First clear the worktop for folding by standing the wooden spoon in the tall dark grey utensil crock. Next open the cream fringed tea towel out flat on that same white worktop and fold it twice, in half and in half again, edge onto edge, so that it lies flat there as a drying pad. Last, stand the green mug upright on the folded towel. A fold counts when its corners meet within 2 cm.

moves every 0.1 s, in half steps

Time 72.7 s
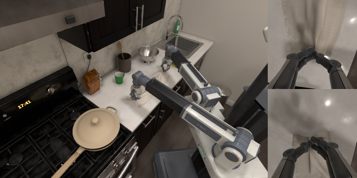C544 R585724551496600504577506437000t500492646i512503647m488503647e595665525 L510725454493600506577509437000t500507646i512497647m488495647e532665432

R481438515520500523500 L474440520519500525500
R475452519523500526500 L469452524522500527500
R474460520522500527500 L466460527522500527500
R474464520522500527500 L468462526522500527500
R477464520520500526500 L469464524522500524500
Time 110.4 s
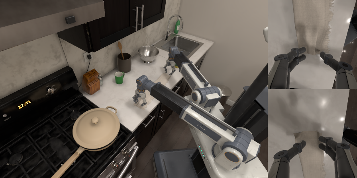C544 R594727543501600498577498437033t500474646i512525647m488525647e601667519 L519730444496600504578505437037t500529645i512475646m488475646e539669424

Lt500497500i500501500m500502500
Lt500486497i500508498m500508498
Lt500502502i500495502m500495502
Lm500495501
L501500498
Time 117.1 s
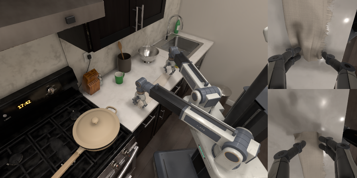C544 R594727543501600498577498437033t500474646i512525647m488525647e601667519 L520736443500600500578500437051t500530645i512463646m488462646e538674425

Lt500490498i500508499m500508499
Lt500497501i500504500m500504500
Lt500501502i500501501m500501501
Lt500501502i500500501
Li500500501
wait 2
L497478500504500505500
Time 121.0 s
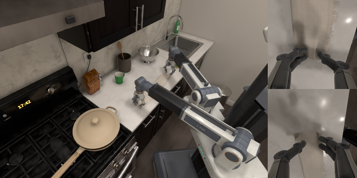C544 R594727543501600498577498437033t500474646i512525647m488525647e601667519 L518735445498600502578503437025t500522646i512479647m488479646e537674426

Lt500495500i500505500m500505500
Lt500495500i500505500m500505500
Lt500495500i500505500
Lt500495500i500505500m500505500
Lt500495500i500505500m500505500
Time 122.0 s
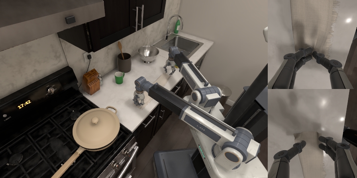C544 R594727543501600498577498437033t500474646i512525647m488525647e601667519 L518735445498600502578503437000t500507646i512493647m488492647e537674426

Lt500495500i500505500m500505500
Lt500495500i500506500m500506500
Lt500494499i500506499m500507499
Lt500494498i500504498m500505498
Lt500490495i500508496m500508496
Lt500489495i500508496m500509496
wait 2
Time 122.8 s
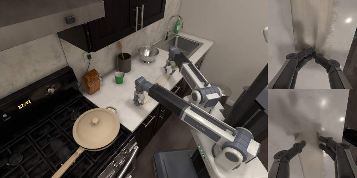C544 R594727543501600498577498437033t500474646i512525647m488525647e601667519 L518735445498600502578503437000t500506647i512496647m488494648e537674426

L500480497
L501464498
L504452495
L512456491
L521476483
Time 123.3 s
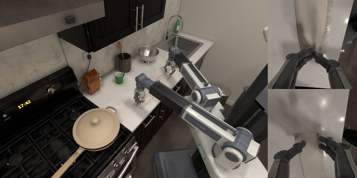C544 R594727543501600498577498437033t500474646i512525647m488525647e601667519 L519726444498600502578503437000t500506647i512496647m488494648e537667425

L527496478
L521504483
hold
hold
hold
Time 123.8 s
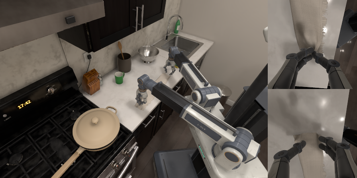C544 R594727543501600498577498437033t500474646i512525647m488525647e601667519 L522727442498600502578503437000t500506647i512496647m488494648e541667422

hold
L509502492
L518506486
L523508483
L522510484
L519516485
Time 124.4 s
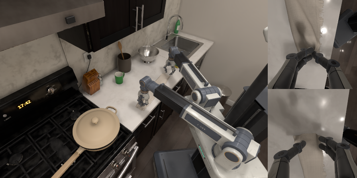C544 R594727543501600498577498437033t500474646i512525647m488525647e601667519 L526729439498600502578503437000t500506647i512496647m488494648e545669420

L515518487
L510510490
hold
L501498498
hold
hold
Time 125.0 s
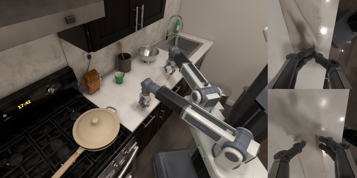C544 R594727543501600498577498437033t500474646i512525647m488525647e601667519 L528732438498600502578503437000t500506647i512496647m488494648e547671418

L499502492
L497506488
L498512486
L500512490
L499508494
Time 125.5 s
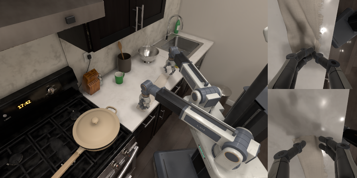C544 R594727543501600498577498437033t500474646i512525647m488525647e601667519 L528735436498600502578503437000t500506647i512496647m488494648e547673416

hold
L501498498
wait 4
L501500498
L501502498504500505500
L502502497507500511500
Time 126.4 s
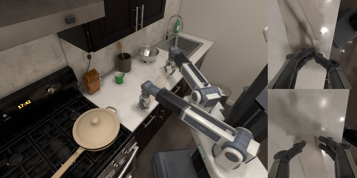C544 R594727543501600498577498437033t500474646i512525647m488525647e601667519 L528735436496600503577505437000t500506647i512496647m488494648e547674416

L504500495513500515500
L504500495517500521500
L504500495518500522500
L504500495518500522500
L502502497515500519500
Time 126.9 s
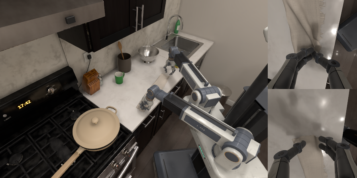C544 R595727543501600498577498437033t500474646i512525647m488525647e601667520 L528735435479596518575528439000t500506647i512496647m488494648e558676407

L502502497512500514500
hold
hold
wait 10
Li500498500m500498500
hold
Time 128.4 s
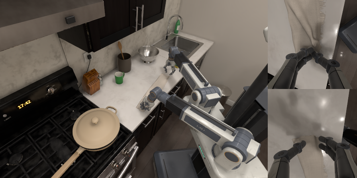C544 R595727543501600498577498437033t500474646i512525647m488525647e601667520 L528735435474594521573533440000t500504646i512494648m488492648e562677404

Li500495502m500495502
Li500494502m500495502
L500498497i500494502m500495501
hold
Li500496501m500497500
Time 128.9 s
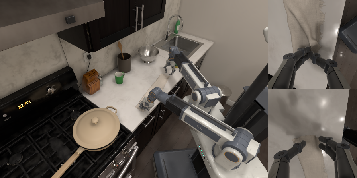C544 R594727543501600498577498437033t500474646i512525647m488525647e601667520 L528736435475594521573533440000t500496643i512486650m488485650e561677404

Li500496501m500496501
Li500496501m500496501
Li500496501m500496501
Li500497500m500496500
Li500497500
Li500497500m500497500
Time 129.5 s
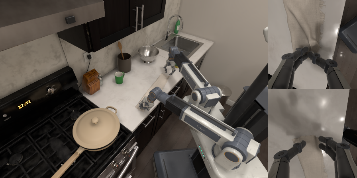C544 R594727543501600498577498437033t500474646i512525647m488525647e601667520 L528736435475594521573533440000t500496642i512481651m488480651e561677404

L502502497i500496500m500496500
L502504497i500496500m500496500
L502506497i500496500m500496500
L502504497i500496500m500495500
L502502497i500496500m500495500
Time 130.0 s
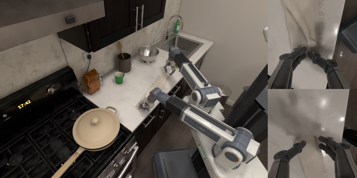C544 R594727543501600498577498437033t500474646i512525647m488525647e601667520 L529737435475594521573533440003t500495642i512475651m488474651e562678404

L500500497i500496500m500495500
L498500499i500495500m500495500
L498500499i500495500m500495500
L501500498i500495500m500495500
Li500495500m500495500
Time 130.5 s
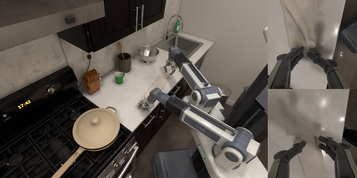C544 R594727543501600498577498437033t500474646i512525647m488525647e601667520 L529738435475594521573533440010t500495642i512468651m488467651e562679404

Li500495500m500495500
Li500495500m500495500
L500496497i500495500m500495500
L502478497495500496500i500495500m500495500
L501460498492500491500i500496500m500496500
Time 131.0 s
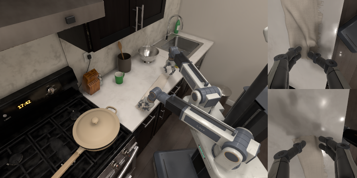C544 R594727543501600498577498437033t500474646i512525647m488525647e601667520 L529735435476595519574531440018t500496642i512462651m488460651e561677404

L495456504488500486500i500496500m500496500
L487464507486500482500i500496500
L489480507490500487500m500497499
L496492502i500497499m500497499
Li500497499m500497499
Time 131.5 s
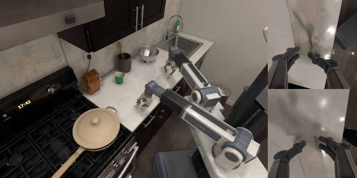C544 R594727543501600498577498437033t500474646i512525647m488525647e601667520 L527730436486598512576519438022t500496642i512457651m488456650e554670411

Li500497499m500496499
L495492504496500495500i500496499m500496499
L487484510490500487500i500496499m500496499
L483480512485500483500i500496499m500495499
L484480511485500483500i500495499m500495499
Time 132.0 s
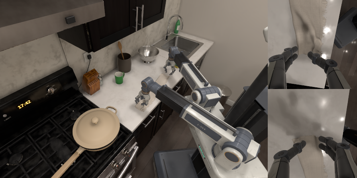C544 R594727543501600498577498437033t500474646i512525647m488525647e601667520 L525727438494600504577507437028t500496642i512452649m488450649e547668416

L491486505491500488500i500495499m500495499
Li500495499m500495499
Li500495499m500495499
Li500495499m500495499
Li500495499m500496499
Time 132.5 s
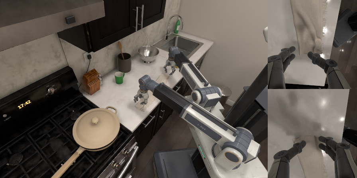C544 R594727543501600498577498437033t500474646i512525647m488525647e601667519 L524726439498600502578503437035t500496642i512445648m488443648e543666419

L504506495i500495499m500496499
L507518491498500499500i500496499m500497499
L510526487i500496499
L511528489
L510526490
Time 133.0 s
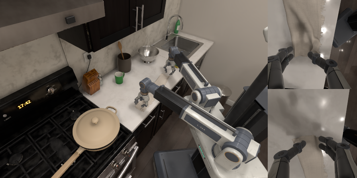C544 R594727543501600498577498437033t500474646i512525647m488525647e601667519 L526732437498600501578502437039t500496642i512440647m488440647e545670418

L510526490
L508520493
hold
hold
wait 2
L501500498
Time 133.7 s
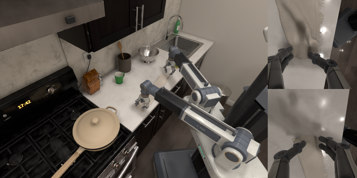C544 R594727543501600498577498437033t500474646i512525647m488525647e601667519 L527735436498600501578502437039t500496642i512439647m488439647e546674417

L501502498502500501500
L502506497504500505500
L501508496507500508500
hold
L498500499
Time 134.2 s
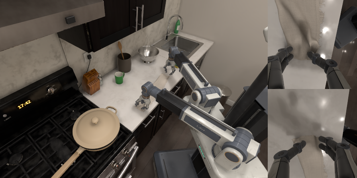C544 R595727543501600498577498437033t500474646i512525647m488525647e601667519 L527737436495600504577507437039t500496642i512439647m488439647e548675415

L494500505
L489500507
L487500510
L487500510
L487500510
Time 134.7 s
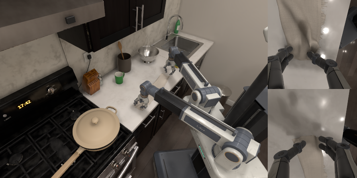C544 R595727543501600498577498437033t500474646i512525647m488525647e601667520 L524737438495600504577507437039t500495642i512439647m488439647e546675417

L489500507
L493500502
hold
hold
L504484495
L506468492
